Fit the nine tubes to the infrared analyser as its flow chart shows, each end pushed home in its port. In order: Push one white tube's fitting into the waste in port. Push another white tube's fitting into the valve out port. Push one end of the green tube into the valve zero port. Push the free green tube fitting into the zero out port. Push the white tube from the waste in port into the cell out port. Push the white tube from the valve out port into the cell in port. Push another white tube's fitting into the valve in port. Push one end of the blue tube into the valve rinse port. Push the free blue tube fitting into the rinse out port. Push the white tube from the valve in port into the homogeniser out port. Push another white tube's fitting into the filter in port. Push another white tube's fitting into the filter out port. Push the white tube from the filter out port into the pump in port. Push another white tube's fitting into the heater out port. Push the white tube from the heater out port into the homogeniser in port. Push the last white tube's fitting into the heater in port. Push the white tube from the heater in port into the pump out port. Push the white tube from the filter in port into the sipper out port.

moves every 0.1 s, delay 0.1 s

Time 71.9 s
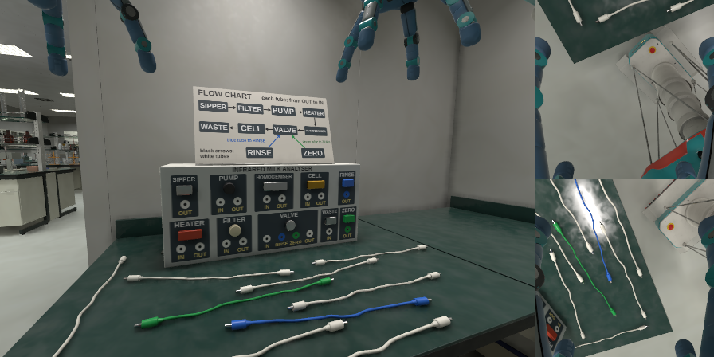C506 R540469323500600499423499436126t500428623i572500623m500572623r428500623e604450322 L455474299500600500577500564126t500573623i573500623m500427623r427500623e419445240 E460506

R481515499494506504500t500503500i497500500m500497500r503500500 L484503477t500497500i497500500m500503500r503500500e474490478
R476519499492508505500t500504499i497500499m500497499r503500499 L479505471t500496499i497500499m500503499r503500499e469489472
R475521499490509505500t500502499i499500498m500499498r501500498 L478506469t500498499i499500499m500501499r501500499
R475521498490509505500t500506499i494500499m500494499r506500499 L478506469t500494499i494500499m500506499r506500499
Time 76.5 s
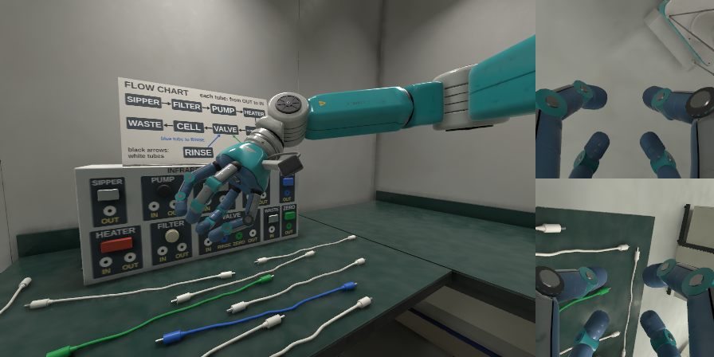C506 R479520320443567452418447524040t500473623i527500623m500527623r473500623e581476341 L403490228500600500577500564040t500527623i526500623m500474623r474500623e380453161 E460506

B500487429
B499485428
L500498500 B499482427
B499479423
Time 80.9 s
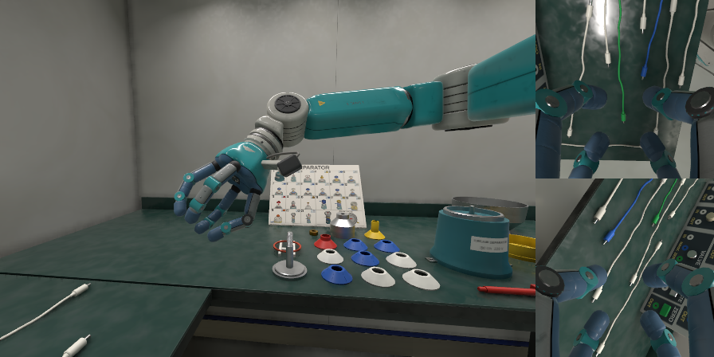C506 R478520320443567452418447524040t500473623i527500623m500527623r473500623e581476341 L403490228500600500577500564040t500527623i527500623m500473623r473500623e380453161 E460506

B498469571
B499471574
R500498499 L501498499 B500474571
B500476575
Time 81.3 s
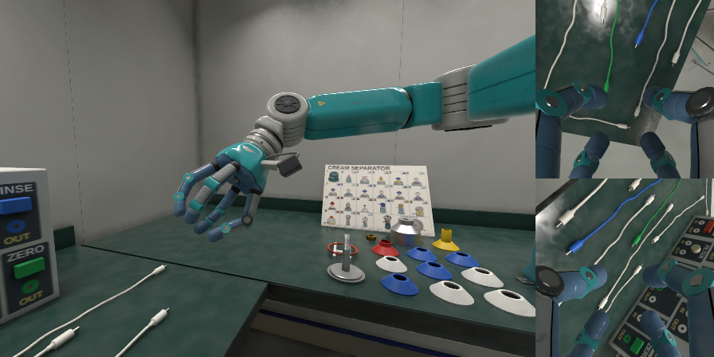C506 R478520320443567452418447523040t500473623i527500623m500527623r473500623e581476341 L403490227500600500577500564040t500527623i527500623m500473623r473500623e380453161 E460506

B500478579
B501481573
B502484567
B502485567
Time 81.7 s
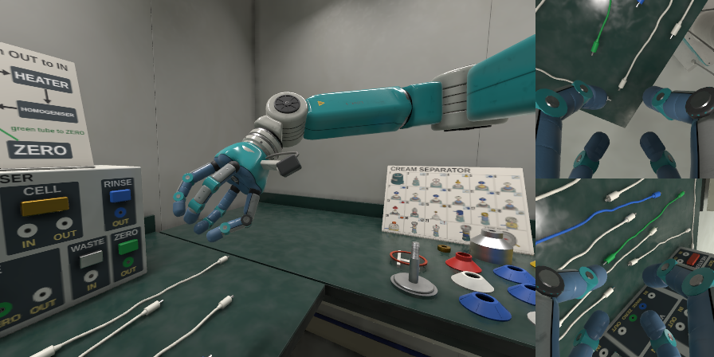C506 R478520320443567452418447523040t500473623i527500623m500527623r473500623e581476341 L403490227500600500577500564040t500527623i527500623m500473623r473500623e380453161 E460506

B503486565
B504489555
B504491549
B503491544
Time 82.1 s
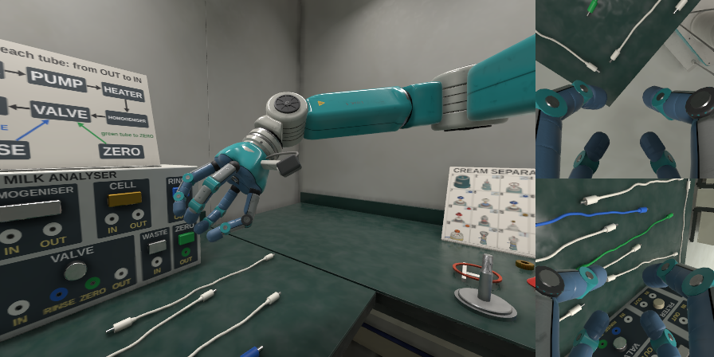C506 R478520320443567452418447524040t500473623i527500623m500527623r473500623e578476342 L403490227500600500577500564040t500527623i527500623m500473623r473500623e381453158 E460506

B503493533
B503494520
R501499501 B502495512
R502498499 L500498500
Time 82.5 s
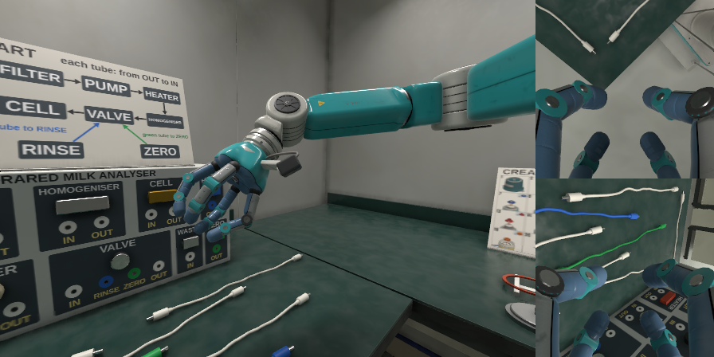C506 R478520320443567452418447524040t500473623i527500623m500527623r473500623e581476341 L403490227500600500577500564040t500527623i527500623m500473623r473500623e381453160 E460506

hold
hold
hold
hold
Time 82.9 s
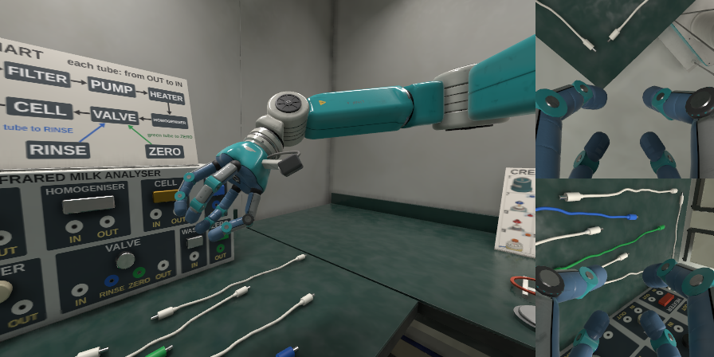C506 R478520320443567452418447524040t500473623i527500623m500527623r473500623e581476341 L403490228500600500577500564040t500527623i527500623m500473623r473500623e380453161 E460506

hold
hold
hold
B500500500
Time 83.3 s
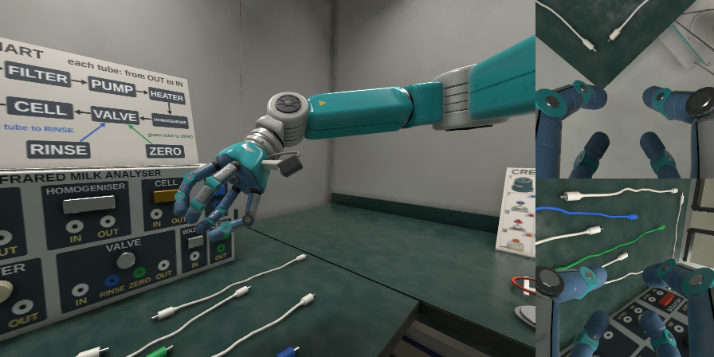C506 R478520320443567452418447524040t500473623i527500623m500527623r473500623e581476341 L403490228500600500577500564040t500527623i527500623m500473623r473500623e380453161 E460506

E510506
E535520
E568539
E597555
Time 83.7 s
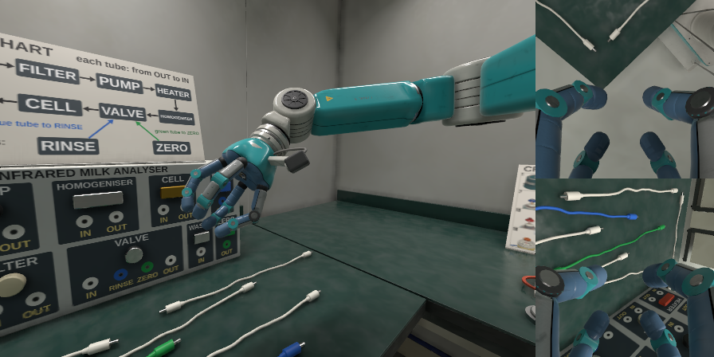C508 R483519320441567455419447527040t500473623i527500623m500527623r473500623e586476337 L403489232500600500579500561040t500527623i527500623m500473623r473500623e377452166 E463507

E609562
E601557
E574542
hold
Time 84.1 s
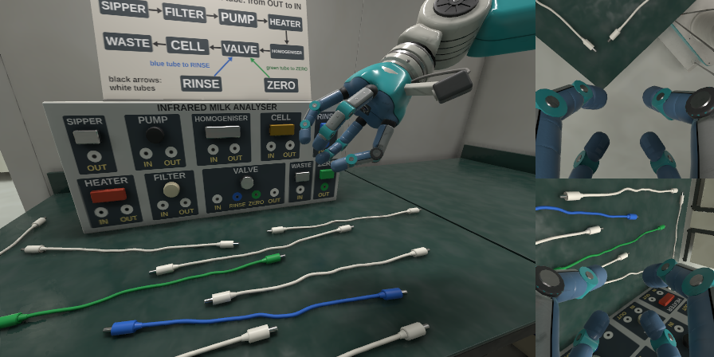C522 R523513320427567483438447558040t500473623i527500623m500527623r473500623e624470292 L414484272500600500597500522040t500527623i527500623m500473623r473500623e363446223 E487521

hold
hold
hold
hold
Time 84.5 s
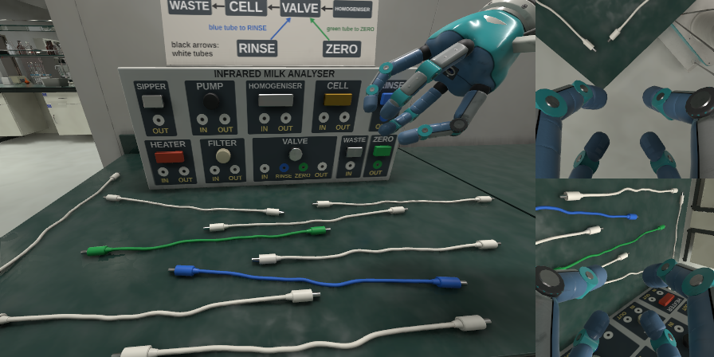C526 R536512316426567494447447566040t500473623i527500623m500527623r473500623e632468274 L421482284500600500600500508040t500527623i527500623m500473623r473500623e364445243 E495526

hold
hold
hold
R500499500501499500500
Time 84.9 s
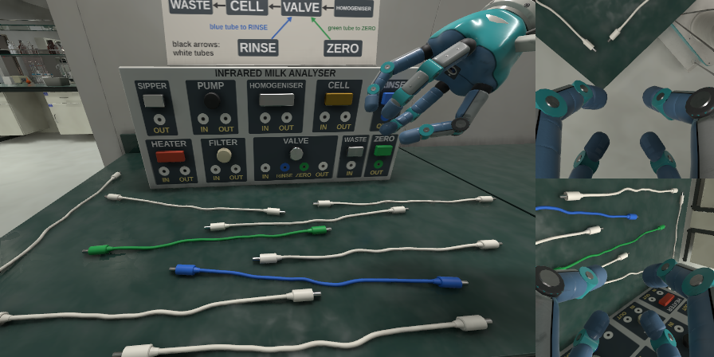C526 R536512316426567494447447566040t500473623i527500623m500527623r473500623e632468274 L421482284500600500600500508040t500527623i527500623m500473623r473500623e364445243 E495526

R500499500502498500500
R500499500503497500500
R500499501505496500500
R500500501506495501500
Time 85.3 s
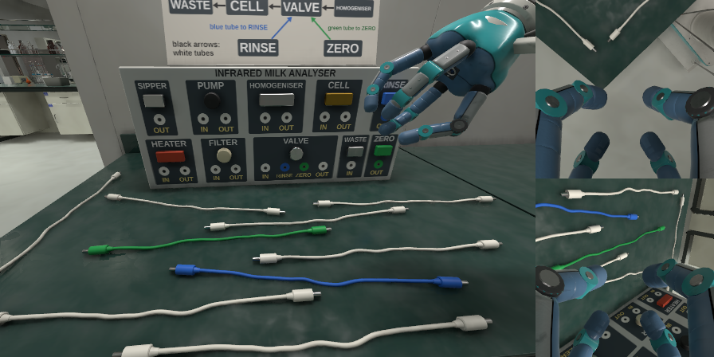C526 R536512316426567494445446564040t500473623i527500623m500527623r473500623e632468274 L421482284500600500600500508040t500527623i527500623m500473623r473500623e364445243 E495526

R500500501507494501500
R500500502509492501500e499499502
R500500503510491501500
R500500504511490501500 L500499499
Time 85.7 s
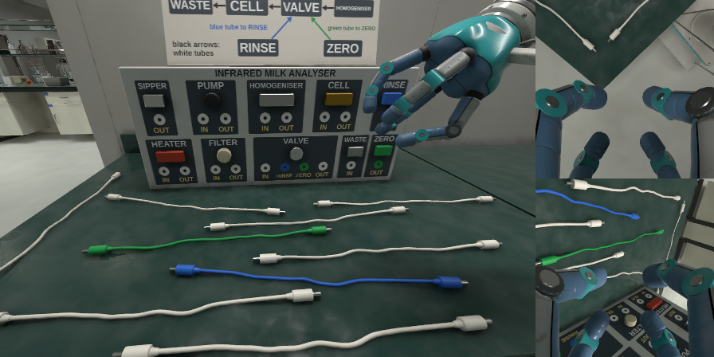C526 R536513317426567494440437549040t500473623i527500623m500527623r473500623e631470274 L421482284500600500600500508040t500527623i527500623m500473623r473500623e364445243 E495526

R500501504513489501500e498502502
R500501504514488501500 Le500501500
R500502504515487501500e498501503
R500503504516486501500
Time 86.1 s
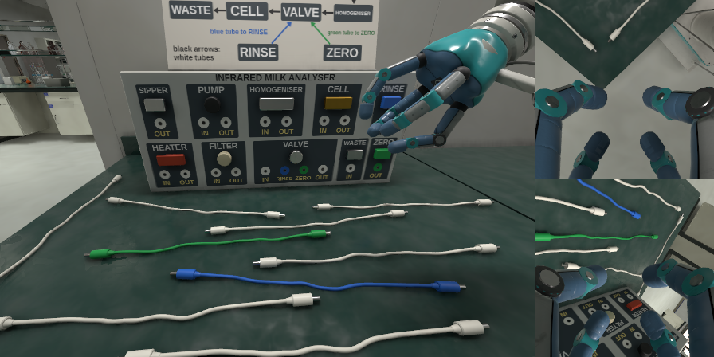C526 R536515319426567494434429525040t500473623i527500623m500527623r473500623e631471276 L421483284500600500600500508040t500527623i527500623m500473623r473500623e364445243 E495526

R500499506518485501500
R501503504518484501500e497502503
R500503505519483501500 Le500500500
R500503506520482501500e497502504
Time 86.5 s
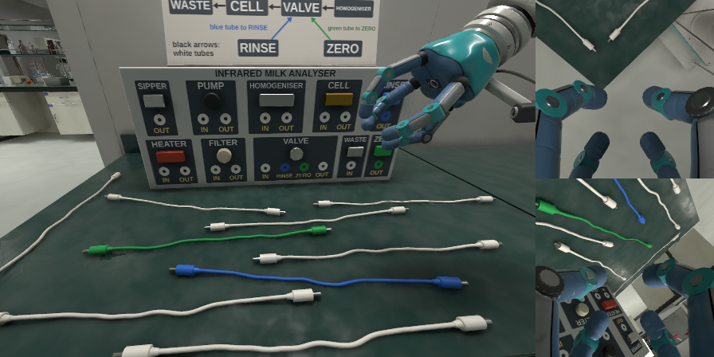C526 R536516321426567494433426494040t500473623i527500623m500527623r473500623e630472276 L421483284500600500600500508040t500527623i527500623m500473623r473500623e364445243 E495526

R500504506521481501500
R500501507522481501500e497501503
R500504505522480501500
R500504506523480502500e497503503
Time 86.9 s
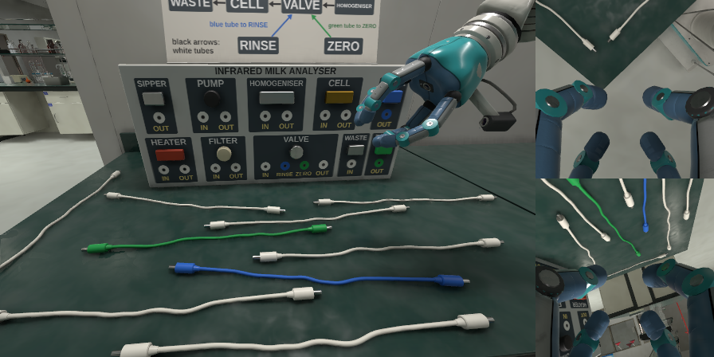C526 R536517324426568494442433453040t500473623i527500623m500527623r473500623e628473278 L421482284500600500600500508040t500527623i527500623m500473623r473500623e364444243 E495526

R500506506523479501500
R500504507524478501500e497502504
R501505506524478501500 Le500502500
R501504507525478501500
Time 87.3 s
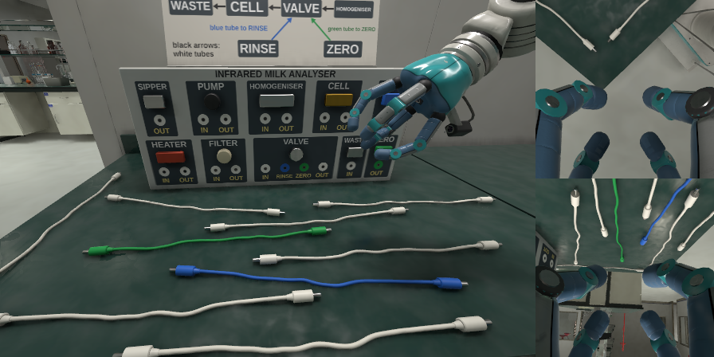C526 R536520327427568495465455418040t500473623i527500623m500527623r473500623e627474280 L421481284500600500600500508040t500527623i527500623m500473623r473500623e364444243 E495526

R500503506525477502500e496504503
R500507505525477501500
R500505507525477501500e497503503
R500506506525477501500
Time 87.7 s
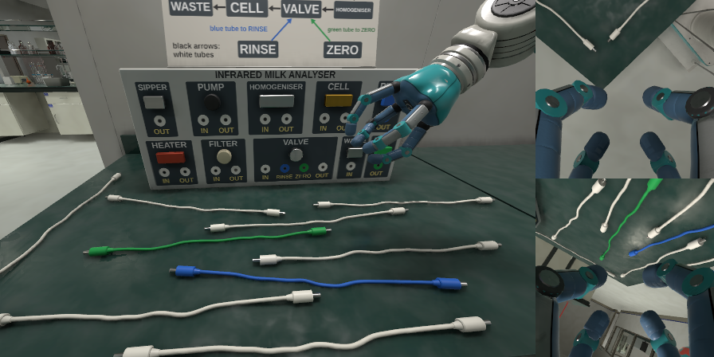C526 R537525331427568495502495400040t500473623i527500623m500527623r473500623e625478282 L421483284500600500600500508040t500527623i527500623m500473623r473500623e364445243 E495526

R500504506525477501500e497504503
R501505506525477502500e496502503
R501505505525477502500
R500506505525477501500e496505503
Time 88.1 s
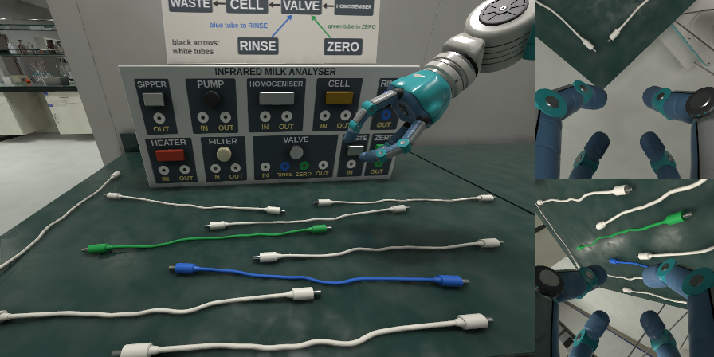C526 R537527333427569495532527409040t500473623i527500623m500527623r473500623e623479283 L421482284500600500600500508040t500527623i527500623m500473623r473500623e364444243 E495526

R500507505524477500500
R500505505524478501500e496503503
R500504504523479501500
R501505504522479501500e496503503
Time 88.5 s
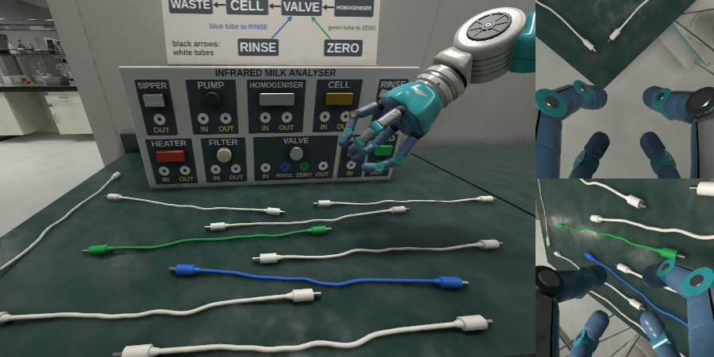C526 R537530336428569496558556440040t500473623i527500623m500527623r473500623e622481284 L421482284500600500600500508040t500527623i527500623m500473623r473500623e364445243 E495526

R501506504521479501500
R500504505521480501500e496504503
R500504504520481501500
R500504503520481501500e496502503
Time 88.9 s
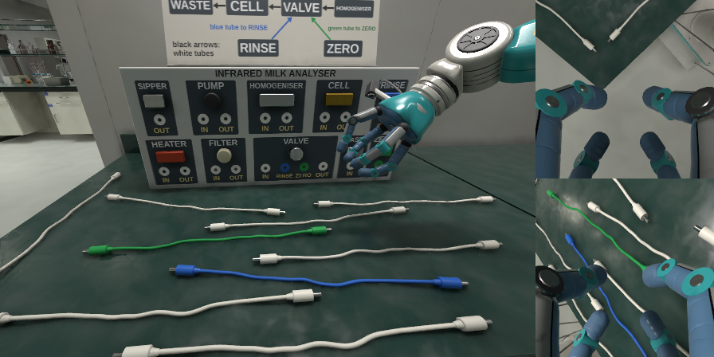C526 R537534339428570495569570482040t500473623i527500623m500527623r473500623e620483285 L421482284500600500600500508040t500527623i527500623m500473623r473500623e364445243 E495526

R500505503519482501500
R500504503517483500500
R500504502516484500500e497502502
R500503502516485501500
